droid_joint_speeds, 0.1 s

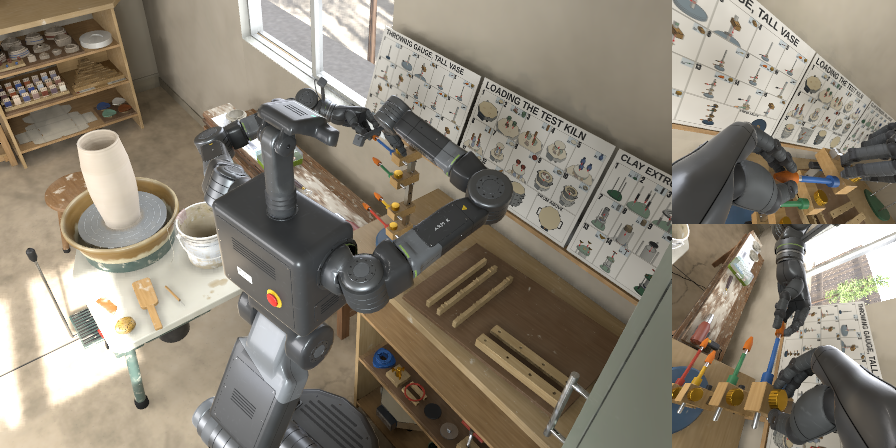R joints 106 17 -79 102 71 -77 18, 464 49 393, 40 -23 -89, 48 88 -1, 21, tips 15 29 124, 24 66 126, 6 64 125, -10 43 56, -22 42 51. L joints 58 60 -46 95 128 -48 26, 497 179 363, -22 -93 -31, -97 23 0, 8, tips 15 -35 125, 24 -56 126, 6 -59 125, -10 -43 56, -22 -41 51. Torso joints 383. Base. Camera -619 -736 1315, 54 51 -67, 69 -72 0

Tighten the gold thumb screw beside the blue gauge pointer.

[-0.38, 0.20, 0.41, -0.35, 1.11, 0.42, -2.36, 0.74, 0.000, 0.000, 0.000, 0.000, 0.009, 0.000, 0.000, 0.016, -0.001, 0.000, 0.000, 0.000, 0.000, 0.000, 0.000, -0.01, 0.01, 0.01, -0.01, 0.02, -0.01, -0.02, 1.00, 0.000, 0.000, 0.000, 0.000, 0.000, 0.000, 0.000, 0.000, 0.000, 0.000, 0.000, 0.000, 0.000, 0.000, 0.000, 0.000, 0.000, 0.000, 0.00]
